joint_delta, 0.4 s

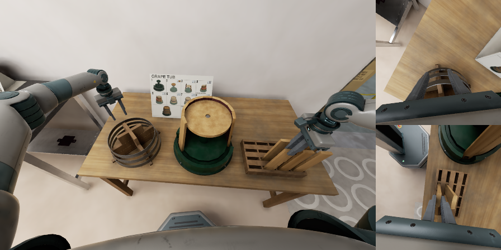R joints 64 89 -77 131 81 -80 -38, 380 -464 248, 0 0 -100, 99 -15 0, 15. L joints 78 34 -97 53 -88 75 52, 742 365 144, -4 -3 -100, 55 -84 0, 60. Torso joints 787. Base. Head -5 52. Camera 131 -7 786, 62 -5 -79, -8 -100 0

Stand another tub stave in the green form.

R517506518508525475496485 L500500500501500500500500 B500500500
